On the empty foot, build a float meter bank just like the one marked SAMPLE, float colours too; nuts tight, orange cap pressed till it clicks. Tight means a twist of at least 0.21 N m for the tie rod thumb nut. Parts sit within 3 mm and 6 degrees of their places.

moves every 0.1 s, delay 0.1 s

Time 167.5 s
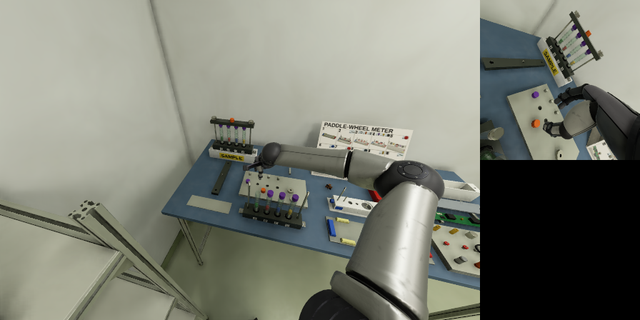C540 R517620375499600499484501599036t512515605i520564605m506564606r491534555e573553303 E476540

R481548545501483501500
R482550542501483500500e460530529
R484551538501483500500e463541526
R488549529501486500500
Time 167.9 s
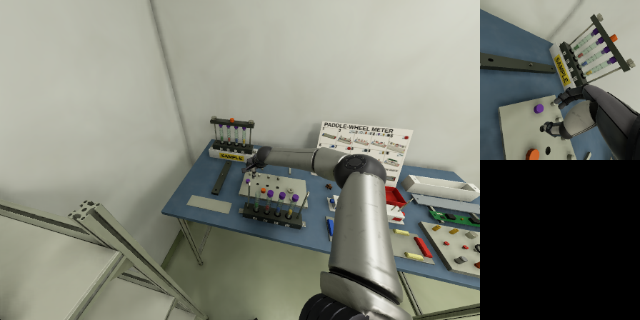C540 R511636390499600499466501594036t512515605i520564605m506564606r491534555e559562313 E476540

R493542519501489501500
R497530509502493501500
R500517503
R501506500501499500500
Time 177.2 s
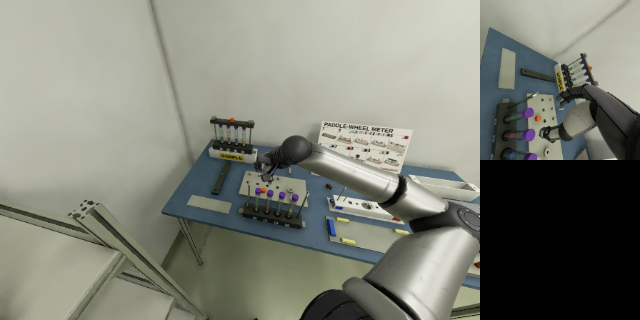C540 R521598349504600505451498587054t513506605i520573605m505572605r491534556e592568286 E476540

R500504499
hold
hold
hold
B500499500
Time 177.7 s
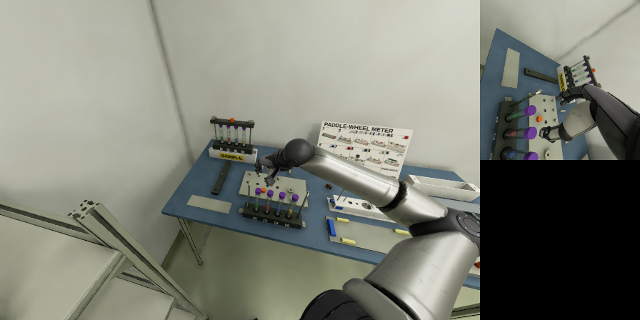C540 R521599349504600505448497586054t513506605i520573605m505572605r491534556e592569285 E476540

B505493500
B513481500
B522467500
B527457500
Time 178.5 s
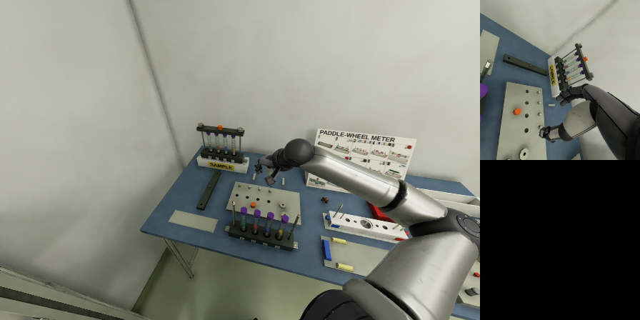C540 R521600349503600505449497586054t513506605i520573605m505572605r491534556e591569284 E476540

B509486500
hold
hold
hold
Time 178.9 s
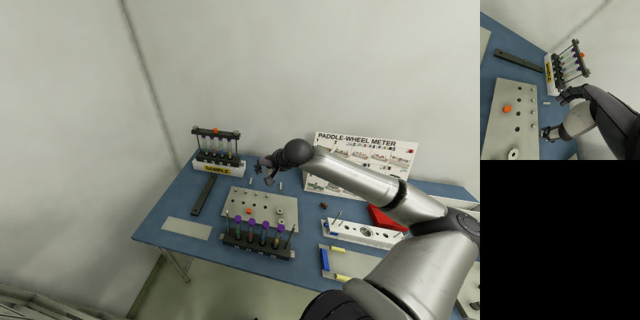C540 R521599348504600505449497586054t513506605i520573605m505572605r491534556e592569285 E476540

hold
hold
hold
hold
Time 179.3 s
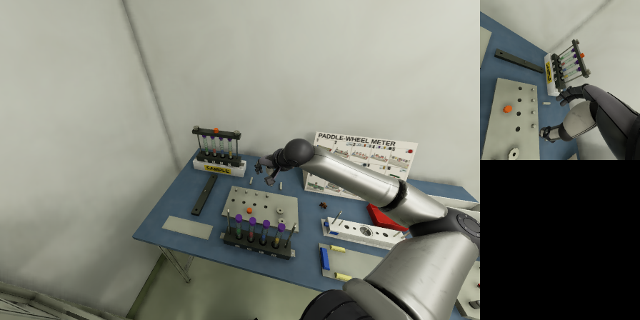C540 R521599349504600505449497586054t513506605i520573605m505572605r491534556e592569285 E476540

R493499501500499500500
R487501505500497500500
R474507511500492499500
R461515517500488499500
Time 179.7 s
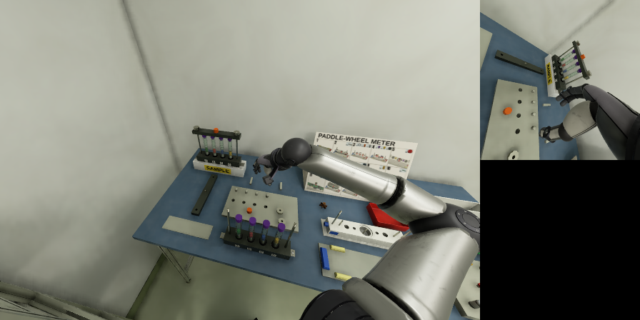C540 R518600351504600505446497584054t513506605i520573605m505572605r491534556e590565288 E476540

R451524521500485499500
R446530524500483500500
R444535525501482500500
R443538525501481500500
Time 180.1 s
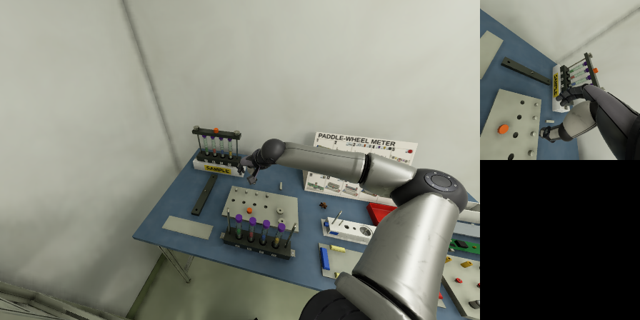C540 R504607357504600505433499575054t513506605i520573605m505572605r491534556e581555295 E476540

R443539525501481500500
R443539525501481500500e444512537
R443540525500482500500e444523534
R443541525500482500500e443534531
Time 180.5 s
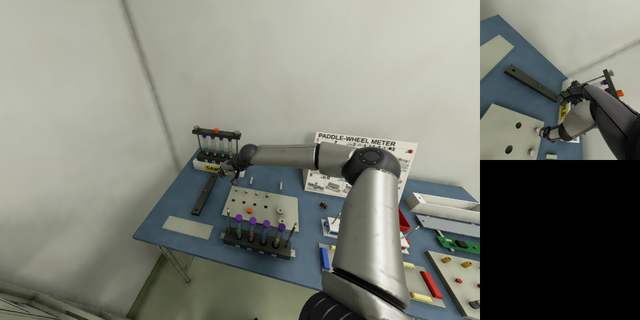C540 R483622367504600506417500557054t513506605i520573605m505572605r491534556e558554311 E476540

R443541525501482500500e441542527
R444542524501481500500
R447543522501482500500
R453545519501482500500
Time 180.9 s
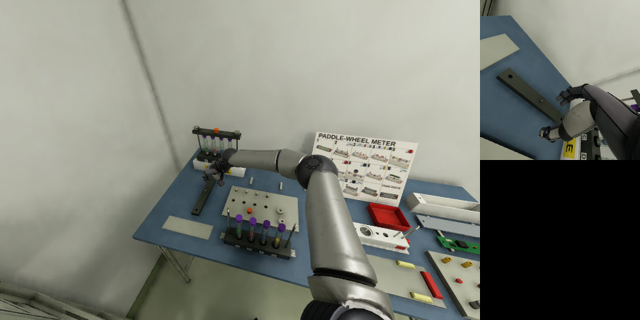C540 R465636376503600507407501538054t513506605i520573605m505572605r491534556e538568319 E476540

R466542513501486500500
R479536507501489501500
R491524502
hold
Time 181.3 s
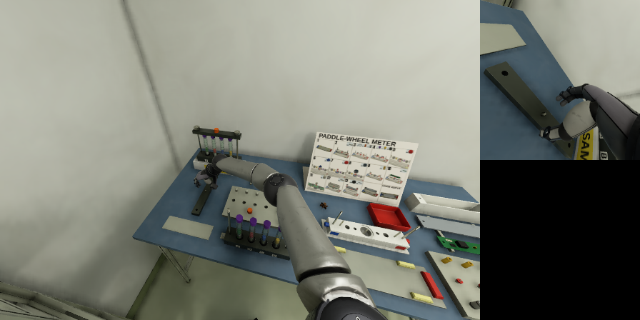C540 R456647379502600507403500525054t513506605i520573605m505572605r491534556e526580318 E476540

R500503499500499500500
hold
hold
R499499499
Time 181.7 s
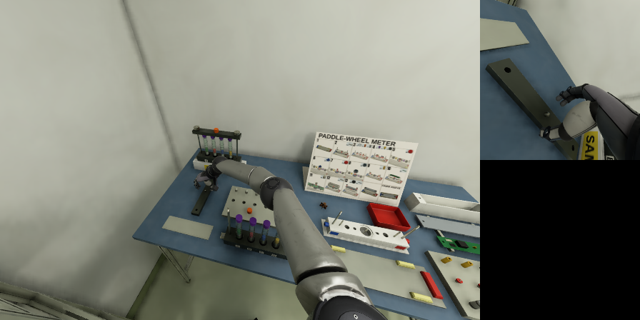C540 R456649379502600507403500524054t513506605i520573605m505572605r491534556e523584318 E476540

hold
hold
R500506498
R501513497t500503500i500495500m500496500
R501520497t500504500m500495500
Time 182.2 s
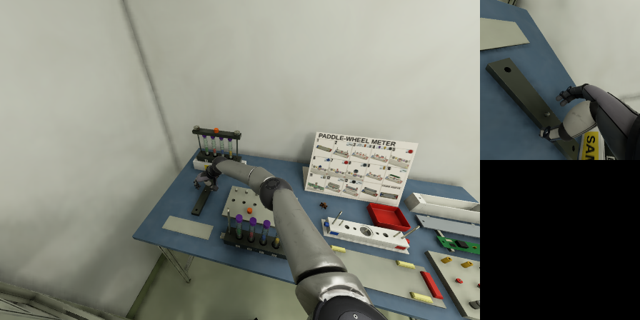C540 R456651379502600507403500524053t513506605i520572605m505571605r491534556e522585318 E476540

R501520497500501500500t500504500i500495500m500495500
R500514498t500504500i500495500m500495500
Rt500504500i500495500m500495500
Rt500504500i500495500m500495500
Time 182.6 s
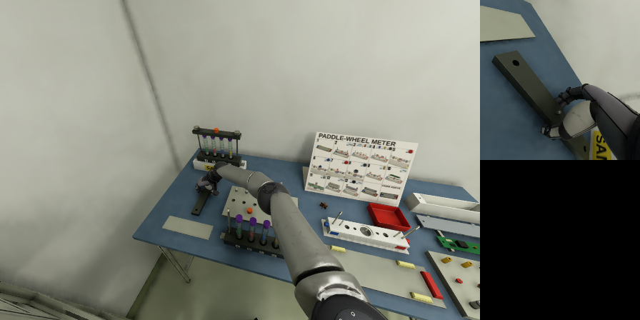C540 R456657379502600507403500525041t513511605i520565605m505565605r491534556e521588317 E476540

Rt500504500i500495500m500495500
Rt500504500i500495500m501500500
Rt500504500i500495500m500502500
Rt500501500i500499500m500499500
Rt500511498i499495499m500492498r500500499
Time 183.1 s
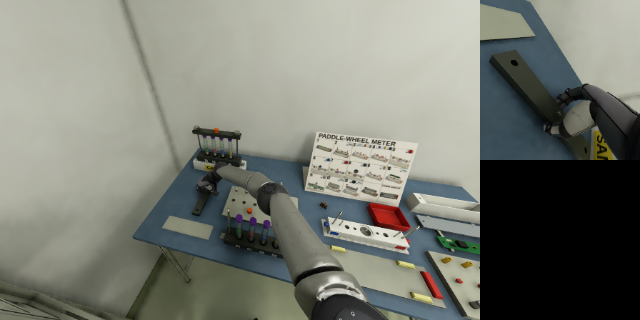C540 R456657379502600507403500525035t513515605i520561606m505563606r491534556e521588317 E476540

Rt501522494i498490497m500487496r500500497
Rt502528491i498486496m499486495
Rr500500498
Rt503528491i499484496m499485495r500500498
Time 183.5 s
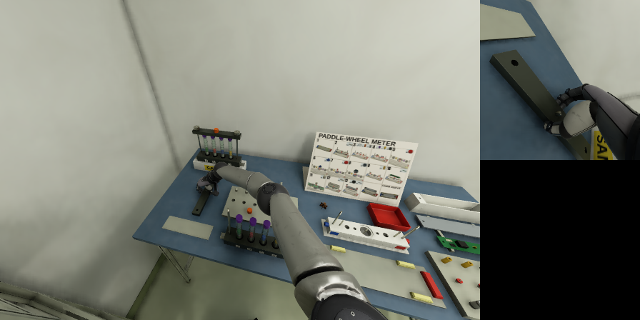C540 R456657379502600507403500524030t513517604i520560605m505560605r491534552e521588317 E476540

Rr500500498
R500498498r500500498
R500498498
Ri498485496m500486495r500500498
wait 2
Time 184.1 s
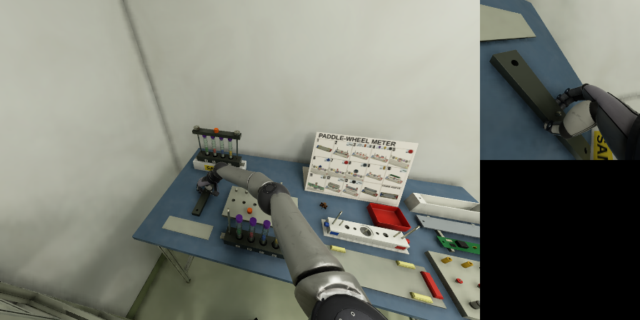C540 R456657379502600507403500524030t513517605i520559605m505559605r491534550e522588317 E476540

R504485498501504500500r500501498
R509472495501508500500
R520458490501514500500
R530453484500519500500e547441503
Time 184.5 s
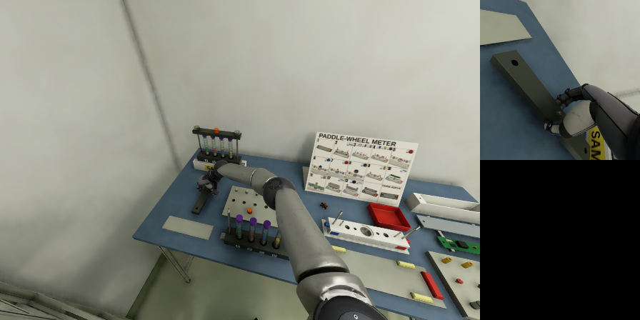C540 R459650378503600508405500532030t513517605i520559605m505560605r491535547e529579319 E476540

R538451480499522500500r500501499e547434496
R541452478499524500500e543436489
R542452477499524500500e537437483
R542452478499524500500
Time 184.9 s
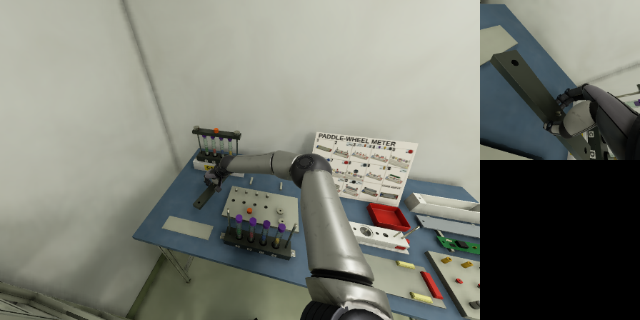C540 R472635371504600507416500555030t513517605i520559605m505559605r491536547e543558316 E476540

R540450479500524500500
R538448480500524500500
R534445481500524500500
R531442483500524499500e529470471
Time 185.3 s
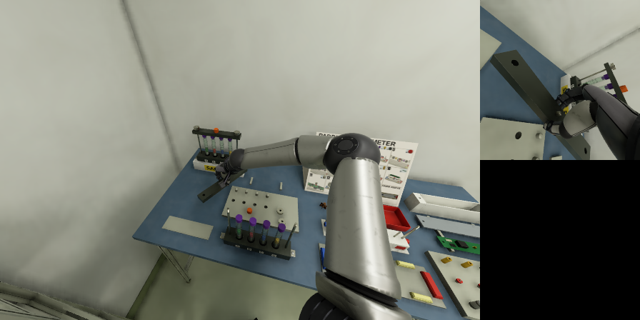C540 R485618365505600506434499575030t513517605i520559605m505559605r491536547e554542307 E476540

R528439485500524499500
R525438487499524499500
R524440488499523499500
R525444487500522499500
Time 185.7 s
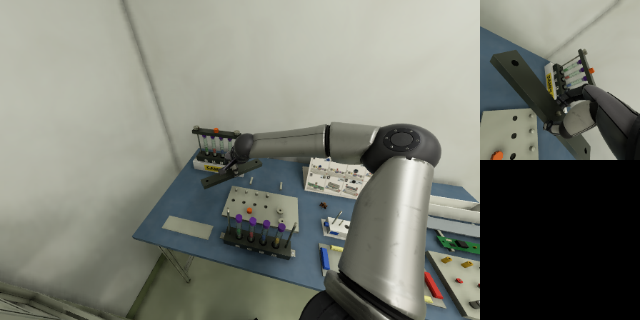C540 R494599360506600503457500590030t513517605i520559605m505559605r491536547e561533298 E476540

R528451486500521499500e517486476
R532458484500520499500e521492477
R535469482499519499500e527504482
R538478481500518499500e532515486
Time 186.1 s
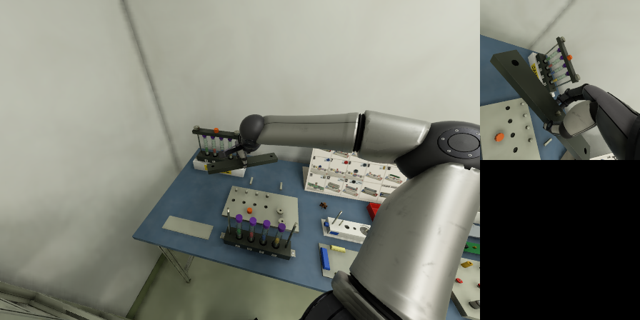C540 R505585355507600502479500598030t513517605i520559605m505559605r491536547e568530290 E476540

R542488480500518499500e537528490
R545495478500519499500e540538492
R545504478499519499500e538545495
R542511479499518499500e533550498
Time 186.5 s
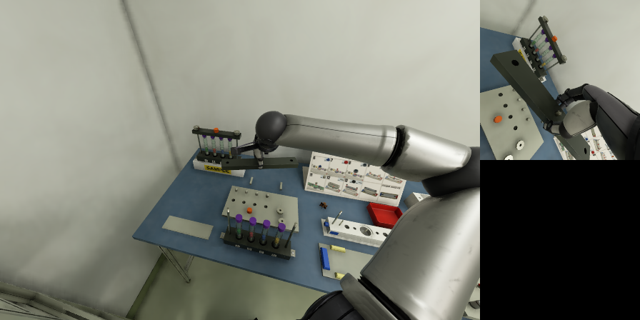C540 R517582349507600501497499600030t513517605i520559605m505559605r491536547e578537288 E476540

R535519483499517499500e526549500
R528525487500516499500e519546501
R518529491500514499500e510535503
R510528494500512499500e505524504
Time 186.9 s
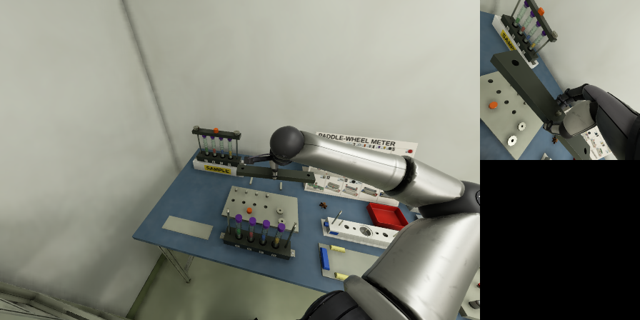C540 R529591343507600499518500598030t513517605i520559605m505559605r491536547e588557287 E476540

R504519497
hold
hold
hold
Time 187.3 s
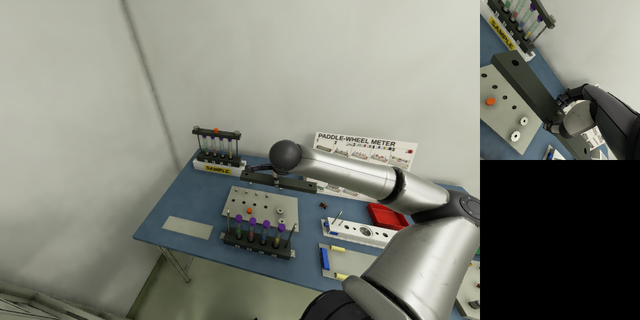C540 R530596343507600499524500597030t513517605i520559605m505559605r491536547e589560288 E476540

R499499499
hold
B498504500
B491513500
B481527500
B473538500
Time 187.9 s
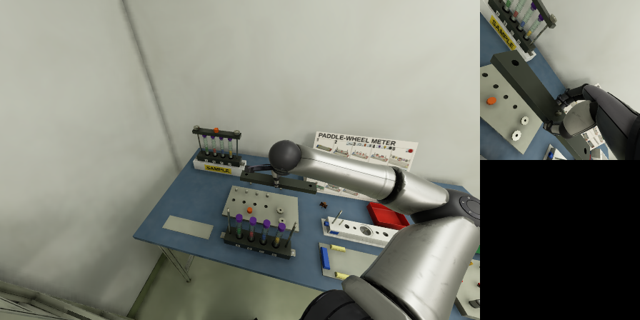C540 R530597342507600498524500597030t513517605i520559605m505559605r491536547e586559284 E476540

B469544500
B470543500
B475535500
B484523500
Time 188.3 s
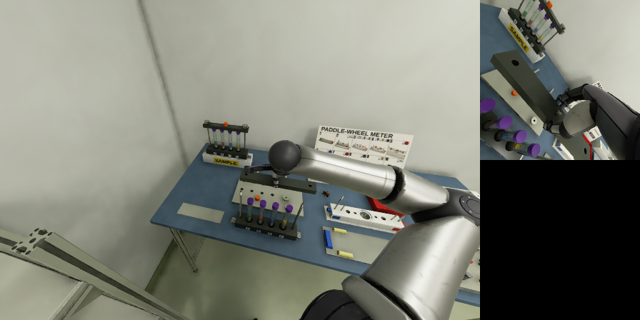C539 R530596343508600499524499597030t513517605i520559605m505559605r491536547e589560288 E476540

hold
hold
hold
hold
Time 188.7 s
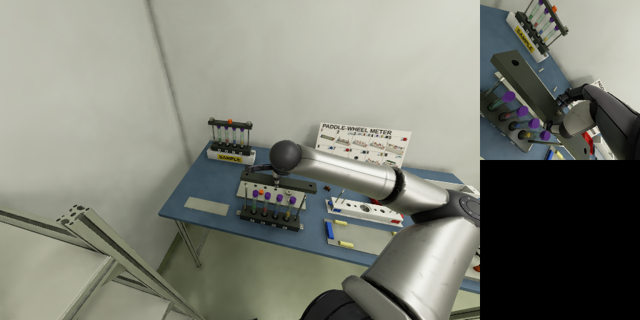C539 R530596343507600499524500597030t513517605i520559605m505559605r491536547e589560289 E476540

hold
hold
hold
hold
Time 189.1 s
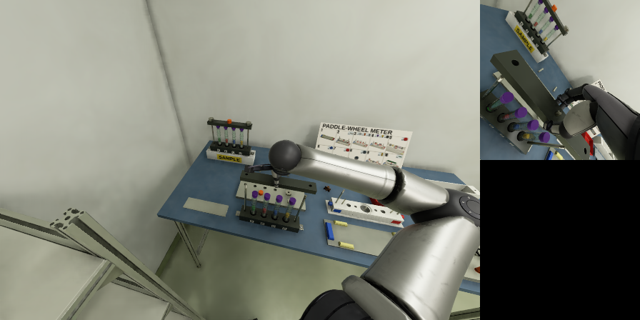C540 R530596343507600499524500597030t513517605i520559605m505559605r491536547e589560289 E476540

hold
hold
hold
R499503499
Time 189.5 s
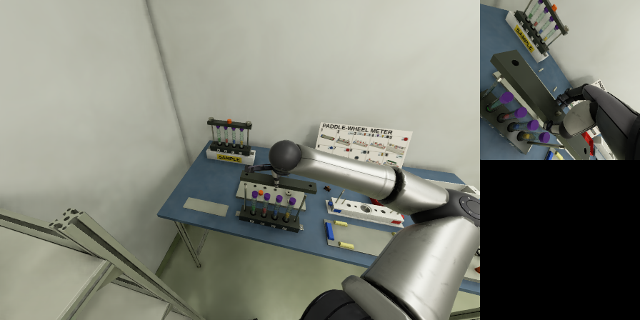C540 R530596343507600498524500597030t513517605i520559605m505559605r491536547e589560288 E476540

R499507499
R499511499
R498511499
R498512498
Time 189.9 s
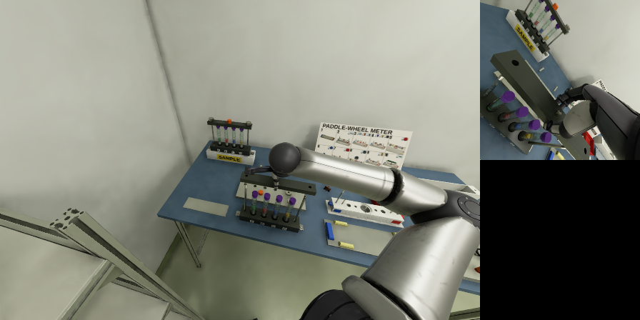C540 R530599343507600498524500597030t513517605i520559605m505559605r491536547e589561288 E476540

R498511498499499499500
R499508498t501528491m500487496
R499503499
R499500499500500500500
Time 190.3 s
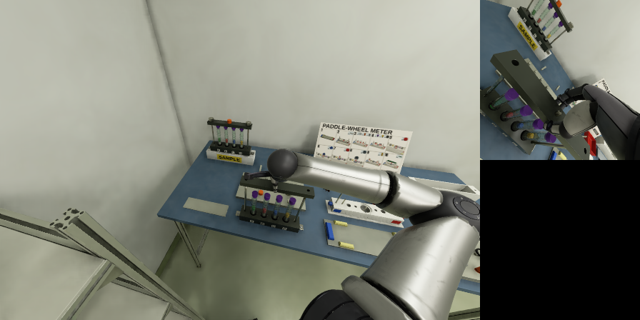C540 R530603342508600498524500597030t513517605i520559605m506560605r491536547e589562288 E476540

hold
hold
hold
hold
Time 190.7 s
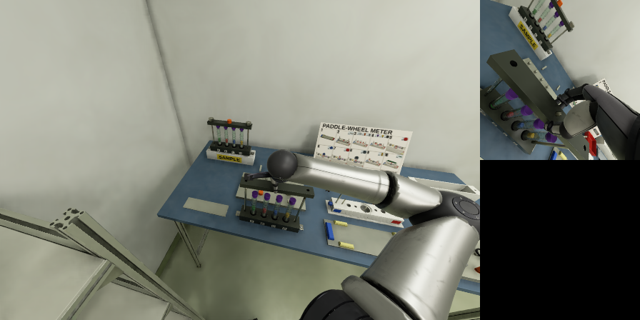C540 R530603342508600498524500597030t512517604i520559605m506560606r491536547e589562288 E476540

R499499500t504528491m499486495
hold
hold
hold
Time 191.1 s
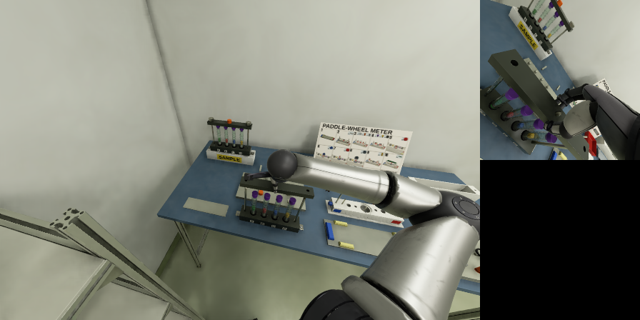C540 R530603342508600498524500597030t513517605i520559605m506560606r491536547e589562288 E476540

R498500500501501499500
R498501501501503498500
hold
hold
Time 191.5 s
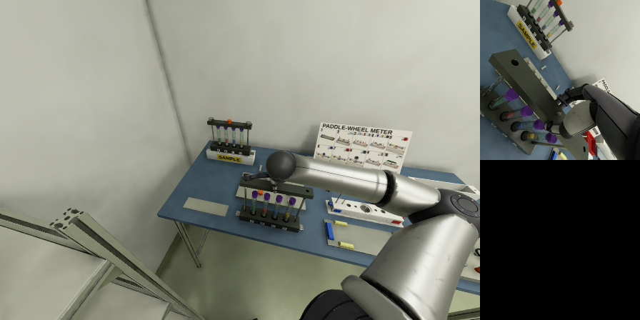C540 R530603343509600498526499597030t513517605i520559605m506560606r491536547e588560289 E476540

hold
R499499499
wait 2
R499499499
R499500499
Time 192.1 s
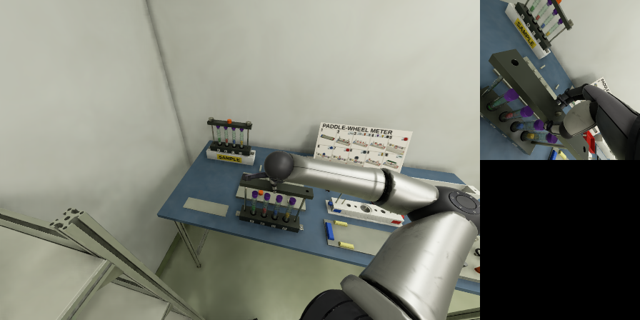C540 R530604343509600498526499596030t513517605i520559605m506560606r491536547e588560290 E476540

R499502499
R499504499
R499505499
R499506499
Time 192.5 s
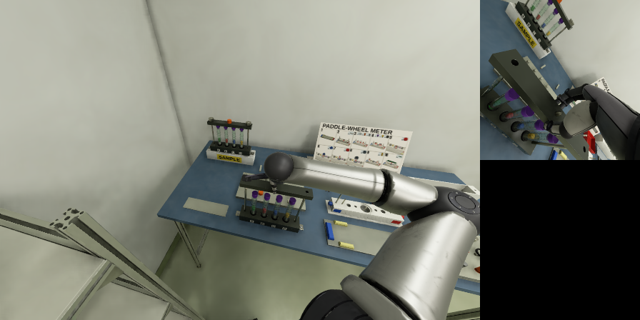C540 R530605343509600498526499597030t513517605i520559605m506560606r491536547e588560290 E476540

R499505499
hold
hold
Rt504528491
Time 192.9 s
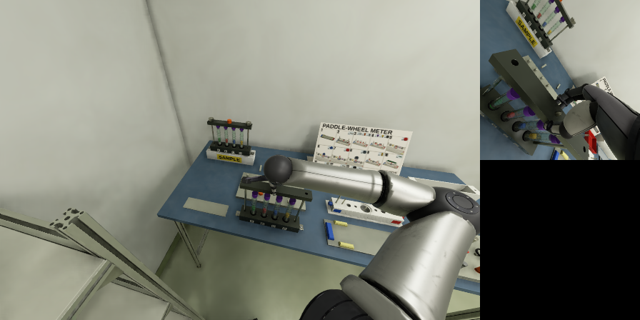C540 R530607343509600498526499596030t513517605i520559605m506560606r491536547e588561290 E476540

hold
hold
R499500499
R499502499500499499500
R499504499
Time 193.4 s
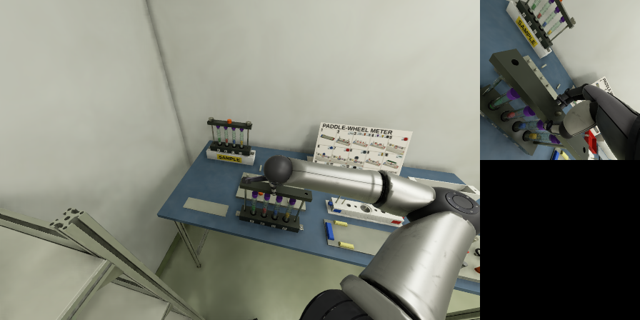C540 R530607343510600498526499597030t513517605i520559605m506560606r491536547e588561290 E476540

R499505498
R500504499
R500503499
R500502500
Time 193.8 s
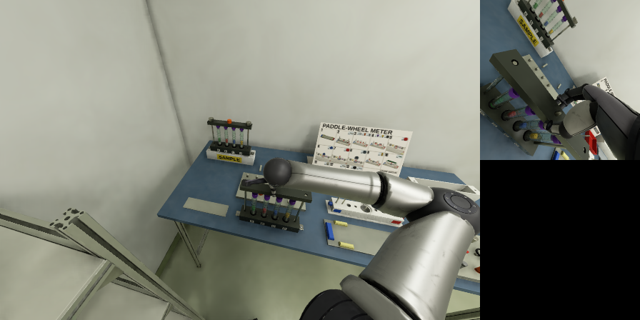C540 R530609343510599498525499597030t514517605i520559605m506560606r491536547e588561290 E476540

R498501501
hold
R497500499
R498500498
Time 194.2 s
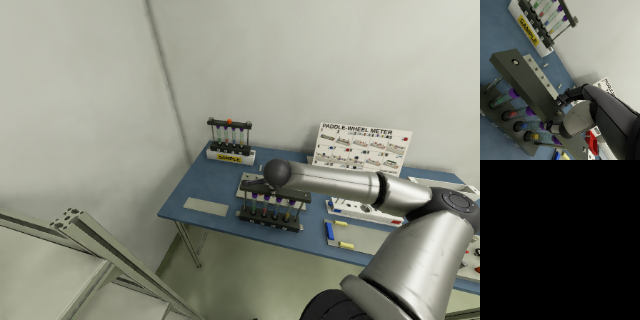C540 R530610343510599498525499597030t513517605i520559605m506560606r491536547e588561290 E476540

R499500497
R500501498
R500503499
R499505500
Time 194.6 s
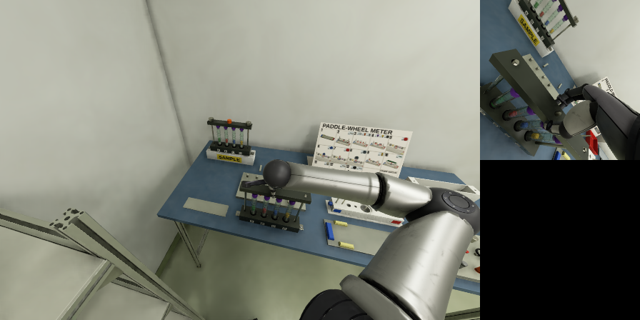C540 R530610342510599498525499597030t513517605i520559605m506560606r491536547e588562290 E476540

R499506500
R498506500
R499506499
R499505499
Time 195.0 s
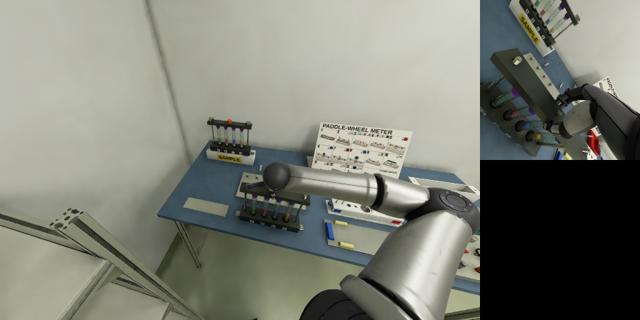C540 R530613343510599498525499597030t514517605i520559605m506560606r491536547e588562290 E476540

hold
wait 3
Rt502515497i499492498m499493498
R499499499500499500500t499500500i500499500m500499500
Rt500499500i500502500m500501500
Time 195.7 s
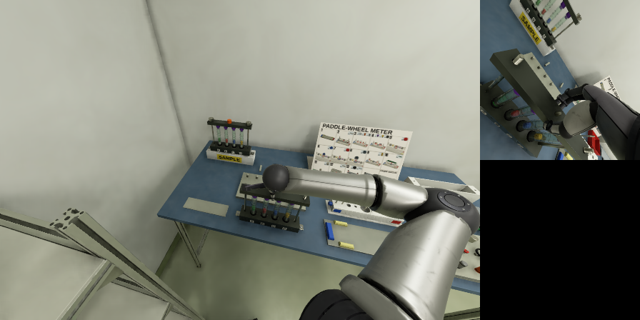C540 R530614343510599498525499597031t514516605i520560605m506560606r491536547e588562290 E476540

R499499499t500498500i500503500m500503500
Rt500497500i500504500m500504500
Rt500494500i500507500m500508500r500499502
R499499500t500493500i500508500m500508500r500498505
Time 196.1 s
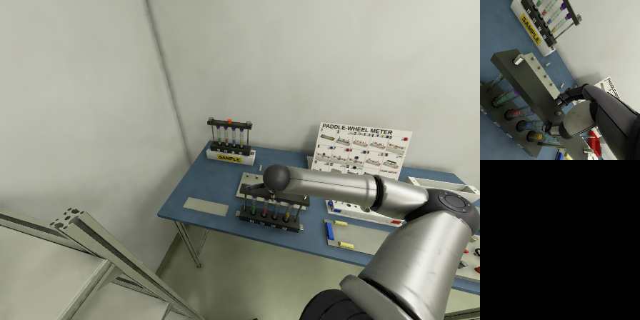C540 R530614343510599498524499597041t513511605i520565606m506565606r491536547e588562290 E476540

Rt499496500r500498506
Rr500499505
Rr500500504
Re501505500
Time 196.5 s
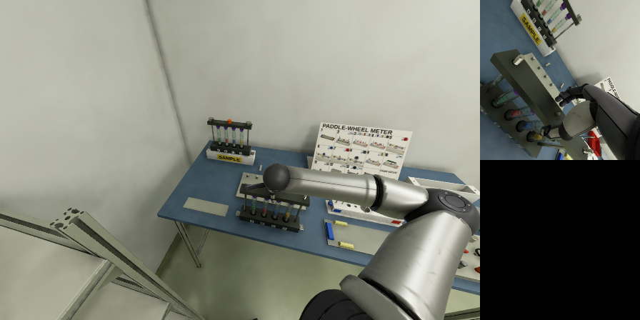C540 R530614343510599498524499597050t513507605i520570606m506571606r491534554e588562290 E476540

Re502509500
Rr500500501e502515501
Rt500501500
Re501512501
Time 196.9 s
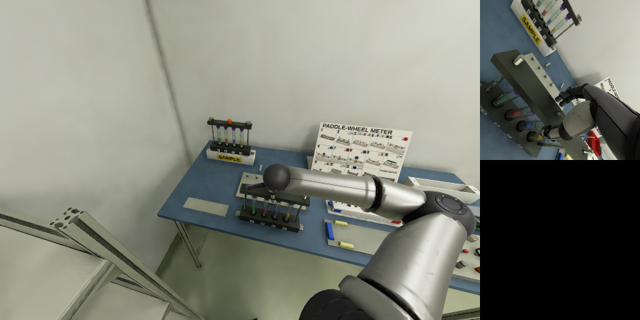C540 R530614343510599498524499597050t513507605i520570606m506571606r491534555e588566291 E476540

Re501512501
hold
Re501511501
hold
